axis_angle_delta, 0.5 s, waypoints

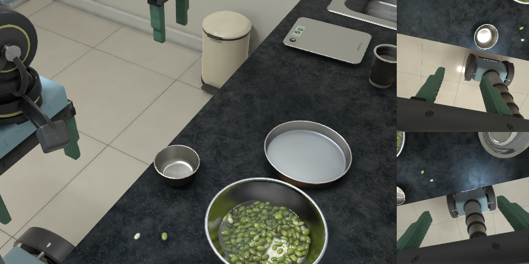R 419 9 1151, 0 0 -100, 0 -100 0, 110. L 363 393 1154, 0 0 -100, -2 -100 0, 60. Camera 776 -208 1595, -36 62 -70, 86 51 1

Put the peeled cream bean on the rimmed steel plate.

right position: -1.0 -9.9 0.0; rotation: 0.53 0.85 -0.08 0.1
left position: 2.9 -8.7 -6.0; rotation: 0.01 0.01 -1.00 26.4; gripper: 3.2
